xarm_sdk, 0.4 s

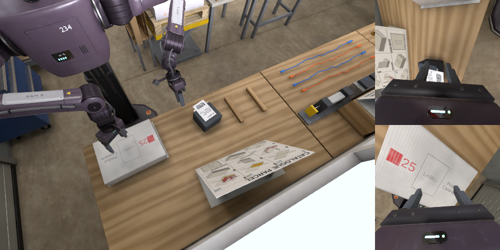R 441 -8 151, 21 -10 -97, 58 -79 21, 81. L 375 342 154, 50 0 -86, -86 0 -50, 41. Base. Camera 803 160 908, -36 19 -91, 45 89 1
right.set_servo_cartesian([441.0, -7.8, 151.0, 167.9, -5.9, 37.7])
right.set_gripper_position(629)
left.set_servo_cartesian([374.6, 342.4, 154.2, -149.8, 0.0, -89.7])
left.set_gripper_position(319)
base.move(0.0, 0.0, 0.0)

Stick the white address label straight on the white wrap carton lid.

right.set_servo_cartesian([458.6, -0.3, 155.2, 173.3, -4.5, 22.9])
right.set_gripper_position(583)
left.set_servo_cartesian([374.5, 342.5, 154.2, -149.9, 0.0, -89.7])
base.move(0.0, 0.1, 0.0)
